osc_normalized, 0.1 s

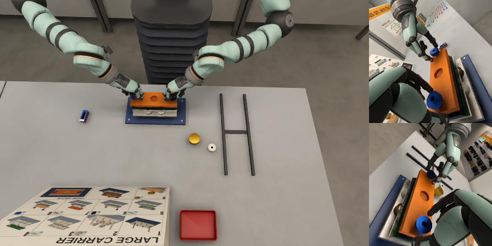R 428 -127 123, 0 0 -100, 35 94 0, 27, tips 13 12 104, 13 66 106, 5 36 62. L 426 16 119, 5 -12 -99, -40 91 -13, 26, tips 12 -13 105, 12 -67 106, 6 -36 62. Base. Camera 814 41 792, -39 2 -92, -1 100 3

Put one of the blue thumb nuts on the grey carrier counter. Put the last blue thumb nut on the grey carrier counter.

[0.000, -0.002, -0.002, 0.000, 0.000, 0.000, 0.33, 0.000, 0.000, 0.000, 0.000, 0.000, 0.000, 0.000, 0.000, 0.000, 0.005, -0.005, 0.011, 0.068, 0.033, 0.001, 0.35, 0.000, 0.000, 0.000, 0.000, 0.000, 0.000, 0.000, 0.000, 0.000, 0.000, 0.000, 0.000]
